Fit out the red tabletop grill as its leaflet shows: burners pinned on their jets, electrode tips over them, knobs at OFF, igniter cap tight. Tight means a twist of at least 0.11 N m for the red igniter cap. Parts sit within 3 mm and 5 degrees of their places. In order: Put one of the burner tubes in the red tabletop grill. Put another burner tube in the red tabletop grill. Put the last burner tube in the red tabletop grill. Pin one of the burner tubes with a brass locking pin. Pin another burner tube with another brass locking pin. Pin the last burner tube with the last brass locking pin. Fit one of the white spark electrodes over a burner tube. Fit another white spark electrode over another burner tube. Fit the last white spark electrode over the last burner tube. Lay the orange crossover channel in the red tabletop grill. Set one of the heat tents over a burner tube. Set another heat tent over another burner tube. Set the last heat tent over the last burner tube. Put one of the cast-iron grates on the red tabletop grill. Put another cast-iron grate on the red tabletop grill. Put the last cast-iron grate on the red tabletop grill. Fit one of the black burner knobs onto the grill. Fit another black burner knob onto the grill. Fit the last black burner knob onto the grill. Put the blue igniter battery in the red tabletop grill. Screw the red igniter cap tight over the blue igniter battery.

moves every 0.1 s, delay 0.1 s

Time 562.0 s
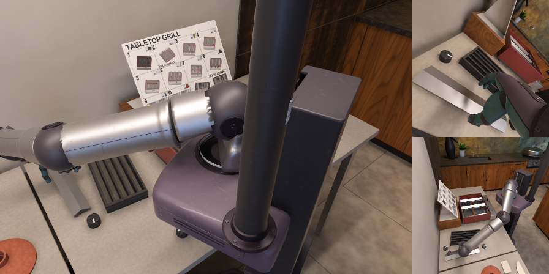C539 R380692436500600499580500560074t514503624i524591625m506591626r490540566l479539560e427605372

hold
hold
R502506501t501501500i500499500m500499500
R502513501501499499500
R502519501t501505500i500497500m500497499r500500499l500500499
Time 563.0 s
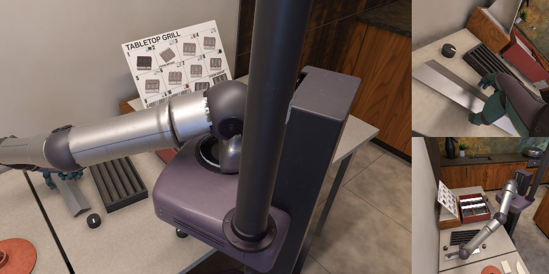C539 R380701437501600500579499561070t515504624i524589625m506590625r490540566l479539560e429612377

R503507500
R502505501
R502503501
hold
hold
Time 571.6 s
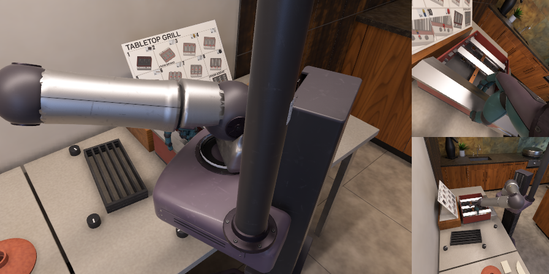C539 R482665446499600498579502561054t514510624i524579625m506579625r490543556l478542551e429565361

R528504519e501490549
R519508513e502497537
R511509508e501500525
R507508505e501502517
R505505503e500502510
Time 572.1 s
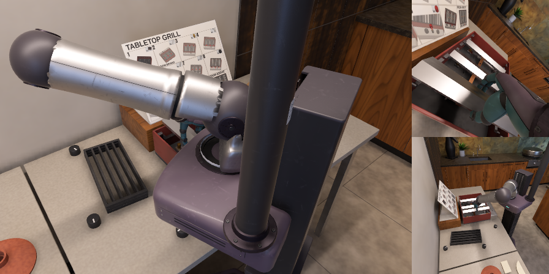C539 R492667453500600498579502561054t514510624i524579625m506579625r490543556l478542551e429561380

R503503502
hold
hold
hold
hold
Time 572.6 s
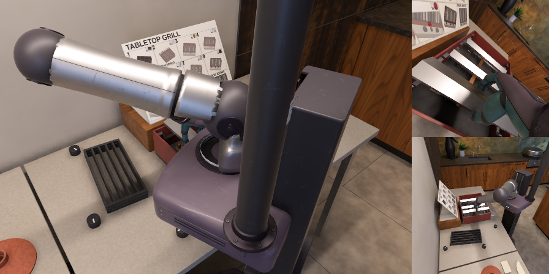C539 R493669454500600498579501561054t514510624i524579625m506579625r490543556l478542551e429562383

hold
R502501501
R502503502
R502506502
R501508502
R501509501
R501510500
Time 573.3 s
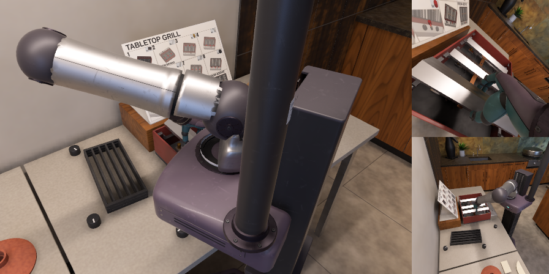C539 R493671455500600498579501561054t514510624i524579625m506579625r490543556l478542551e428562385

R502508500
R502506500
R501504500
R501502500
hold
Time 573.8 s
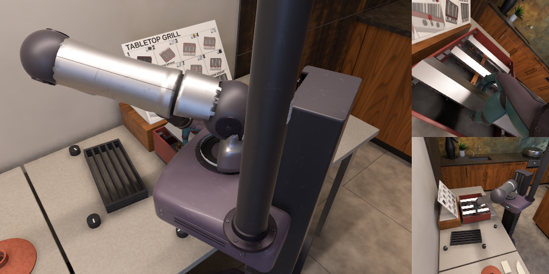C539 R493675455500600498579501561054t514510624i524579625m506579625r490543556l478542551e428564388

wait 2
R501502499
R501506498
R501509498
R501511499
R501511500
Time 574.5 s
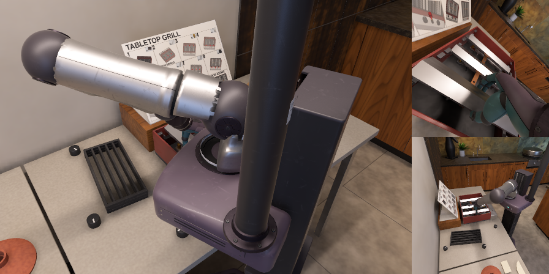C539 R493677454500600498579501561054t514510624i524579625m506579625r490543556l478542551e428565389

R502512500
R502512500
R502511501
R501510501e500509505
R501507501e499508502
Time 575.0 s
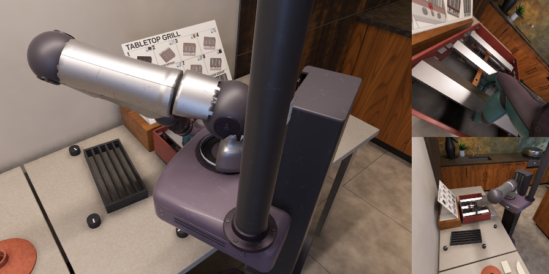C539 R493682454500600498579501561054t514510624i524579625m506579625r490543556l478542551e429567393

R501505500e499506501
Re500503501
hold
hold
hold
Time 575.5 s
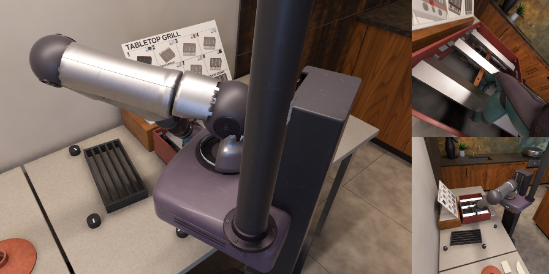C539 R493684455500600498579501561054t515510624i524579625m506579625r490543556l478542551e428569393

Rt502513499
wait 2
R501501500t500506500i500497500m500497499
Rt499500500i499500500m500499500
Rt500498500i500502500m500502500
Rt500496500i500504500m500505500
Rt500495500i500508500m500508500r500499502l500499501
Rt500497500r501497503l501498505
Rt500501500i500504500r500498506l500499503
Rm500501500r500499504l501499506
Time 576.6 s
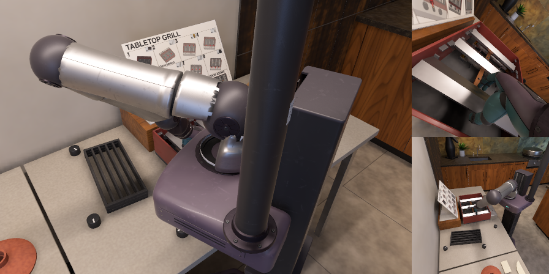C539 R493684455500600498579501561067t515505624i524586625m506586625r490542557l478541552e428569394

Rt500499500i500503500m500503500l501499504
Rr500500502
Rr500500502l500500502
Rr500500502
Rr500500502l500500501
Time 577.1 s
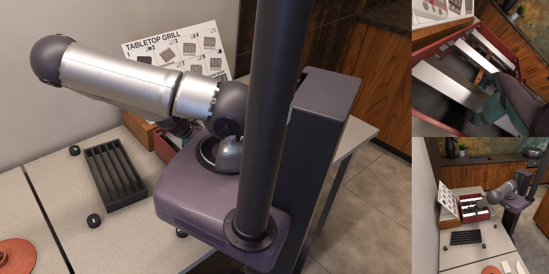C539 R493684455500600498579501561071t515504624i524590625m506590625r490541563l478539559e428569394

Rr500500502
Rr500500502
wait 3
R501493500
R501485500
R501474499
R502468499
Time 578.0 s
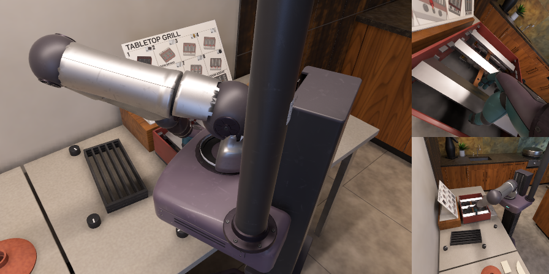C539 R493682455500600498579502561071t515504624i524590625m506590625r490540566l479539559e428568393

R502469500
R502475500
R501483501
R501490500
hold
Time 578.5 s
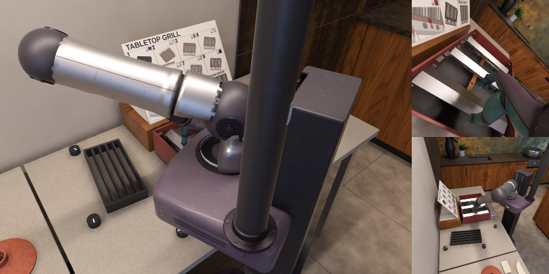C539 R493671454500600498579501561071t515504624i524590625m506590625r490540566l479539559e429562385

R501498500
hold
hold
R496488496t500497500i500503500m500503500
R488478491t500496500i500504500m500504500
R471477488500501500500i500503500m500503500
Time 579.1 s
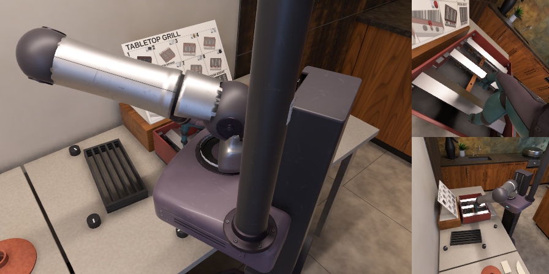C539 R493670454500600498579502561072t515504624i524590625m506590625r490540566l479539559e429562384

R456486487500503500500t500497500i500502500m500502500
R446495489e500534436
R442500491500503500500t501498500i500502500m500502500e502532446
R441500491500503500500e505527456
R440499490500503500500t500498500i500502500m500502500e506521464
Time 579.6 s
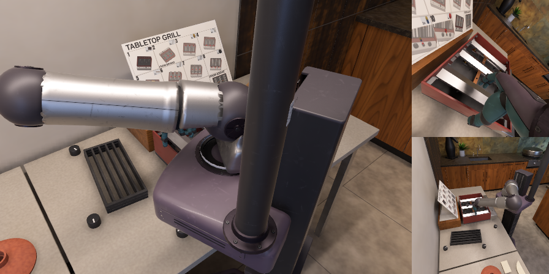C539 R476664450500600498581501559080t515499624i524594625m506594625r490540566l479539559e428570360

R440498490500503500500t500499500e506517472
R441499491500503500500t500499500i500502500m500502500e504515481
R446507495500503501500e501517492
R452516499500503501500t500499500m500502500e498521501
R456523502500503500500e497525507
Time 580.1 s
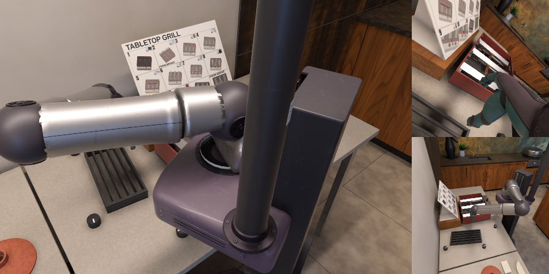C539 R451664446500600499583501555085t515497624i524597625m506597625r490540566l479539559e430578348

R458526504500504500500t500499500i500501500e495526510
R457526504t500499500
R456526504500503501500t500499500i500501500m500501500
R457527504500503500500t500499500
R459527504501503500500
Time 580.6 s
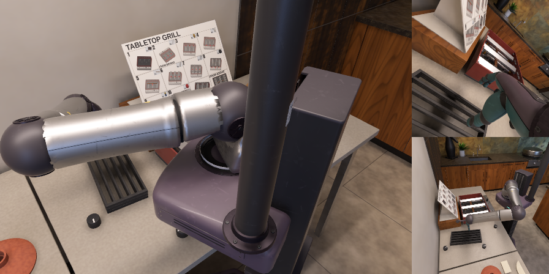C539 R431676448500600499586500551088t515495624i524598625m506598625r490540566l479539559e428590353

R469524502
R481522499500501501500
R490520497
R494519497e501514503
R497516498
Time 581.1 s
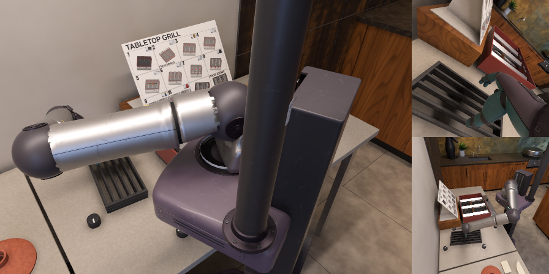C539 R421684448500600500587500549089t515495624i524599625m506598625r490540566l479539559e427595357

R499512499
R500508500
R501506500
hold
hold
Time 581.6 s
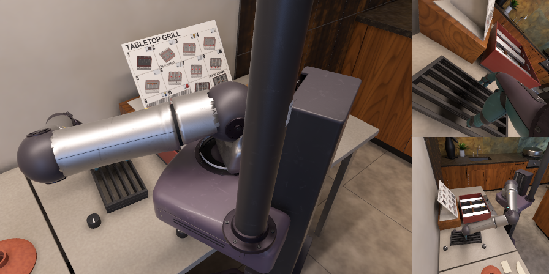C539 R420689448500600499587500549089t515495624i524599625m506598625r490540566l479539559e428599358

R501500501
hold
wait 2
R501506502501501499500
R500513503501501498500
R501516503
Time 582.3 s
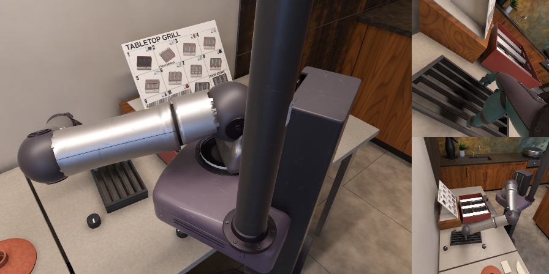C539 R420691448500600500587500549089t515495624i524599625m506598625r490540566l479539559e428601359

R501514502
R502511501500500499500
R501509500
R501508500
R501507500
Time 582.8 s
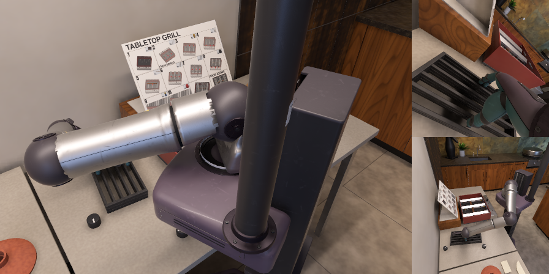C539 R420696449502600500588498548089t515495624i524599625m506598625r490540566l479539559e428604361

hold
R501502499
hold
R502500500
hold
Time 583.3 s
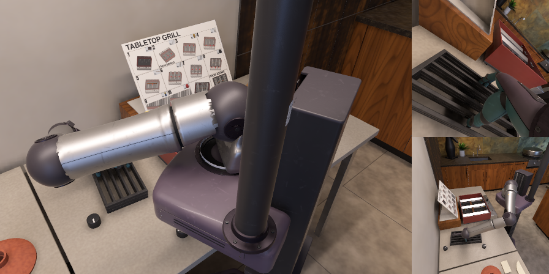C539 R420698448503600500588498548089t515495624i524599625m506598625r490540566l479539559e428605361

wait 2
Rt500505500i500495500m500495500
hold
Rt500505500i500495500m500495500
Ri500499500m500499500
Rt500510502i499496501m500496500r500500498l500500498
Rt500517502i499493501m500493500r500500497
R501499500t501519501i499491501m500491500l501500497
Rr500500497
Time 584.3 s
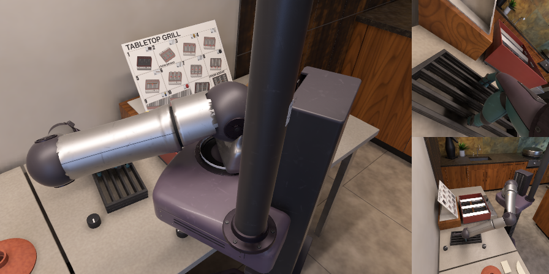C539 R420698448502600500588498548082t515499625i524595625m506595625r490540564l478539558e428605361

Ri500491501r500500497l501501498
Rl501501498
Rr500500497l500500498
Rt500517501l500500498
hold
Rr500501497l500501498
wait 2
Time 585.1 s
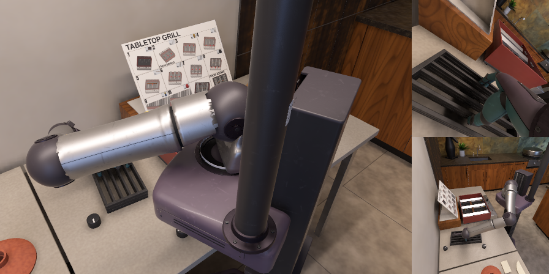C539 R420698448503600500588498548081t515499625i524595626m507595625r490541558l479540553e428605361

R501496500r500501499l500501499
R501492500
R501488500
R501484501r499501499
R501483501
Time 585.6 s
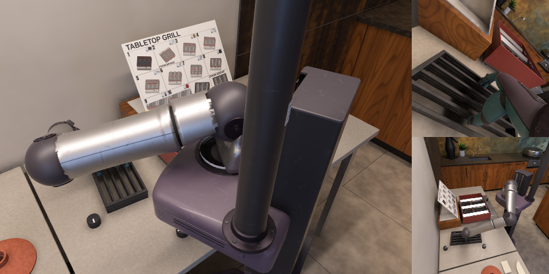C539 R420695448502600500588498548078t515500625i524593626m507593625r490542556l478542551e428603361

R501485501
R501490501t501509498i500494499m500494499r500501500e500498497
R500491500t501509498i500493499m500493499
R501494500t500500499i500499499m500495500r501498510l501497508
Rt499501500i500495500m500496501
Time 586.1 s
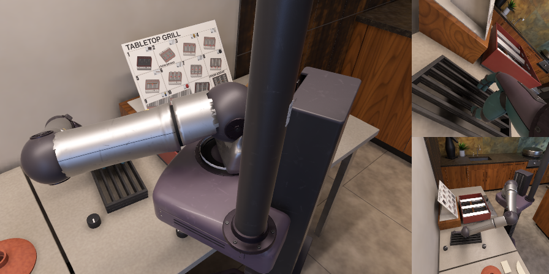C539 R419691448502600500588498548046t516521624i524581626m506582624r490543556l478542552e428601360

R502498501t499501500i500495500m500496501
Ri500495500m500495500
Rt500503500i500495500m500495500
Rt500503500i500495500m500495500
Ri500495500m500495500
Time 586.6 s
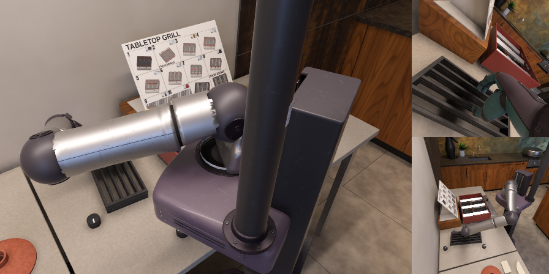C539 R420691449502600500588498548038t515522624i524575626m506575625r491540566l479539559e428601359

Rt500503500i500495500m500495500
Rt500503500i500495500m500495500
Rt500503500i500495500m500495500
Rt500503500i500495500m500495500
Rt500503500i500495500m500495500
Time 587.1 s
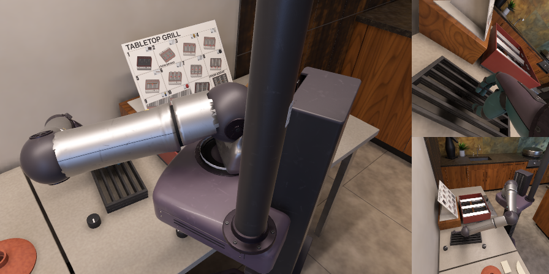C539 R420691449502600500588498548026t515526624i524567626m506567625r491540566l479539559e428601359

Rt500504500i500494500m500495500
Rt500504500i500494500m500495500
Rt500504500i500494500m500495500
Rt500504500i500494500m500495500
Rt500504500i500494500m500495500
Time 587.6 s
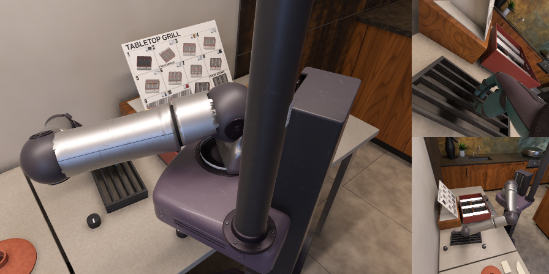C539 R420691449502600500588498548012t515532624i524558626m506559625r491540566l479539559e428601359

Rt500504500i500494500m500495500
Rt499504500i500494500m500495500
Rt499504500m500495500
Rt500489500i500515500m500514500
Rt500476500i501526500m500523500
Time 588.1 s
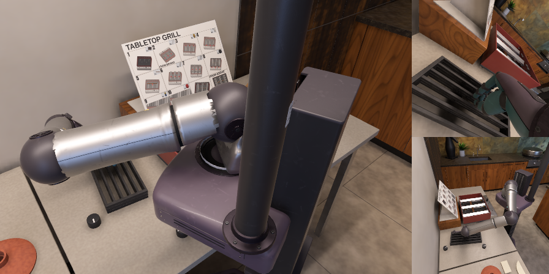C539 R420691449502600500588498548003t515536624i524553626m506555626r491540566l479539559e428601359

Rt500465500i501535500m500536500
Rt500467500i499531500m500534500
Ri499524498
Ri499513498
Ri500506499
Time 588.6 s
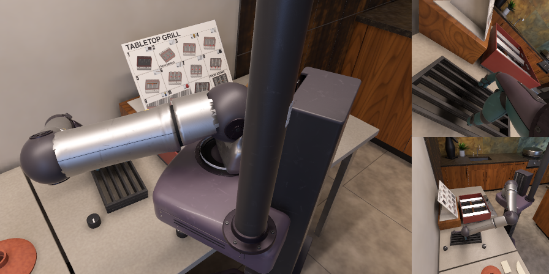C539 R420691449502600500588498548088t515495625i524597625m506598626r491540566l479539559e428601359

hold
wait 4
R501506500
R501512500500499501500
R501514499
R501512499
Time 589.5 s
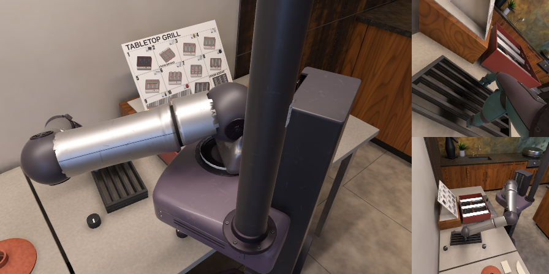C539 R419693449502600500587498549090t515494625i524599625m506599626r491540566l479539559e428602360

R501510499
R501509500
R501508501
R501506501
hold
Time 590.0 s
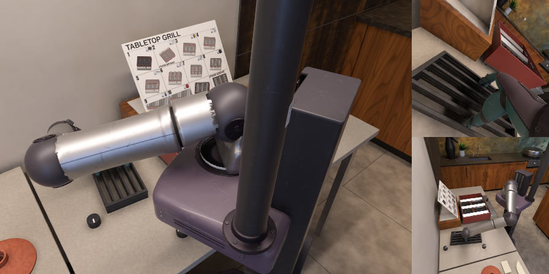C539 R419697448502600500587498549089t515494625i524599625m506599626r491540566l479539559e428605361

hold
hold
R502500500
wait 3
Rt500504500i500495500m500496500
hold
hold
Rt500499500i500499500m500500499
Rt500515502i499493501m500493500r500500499l500501499
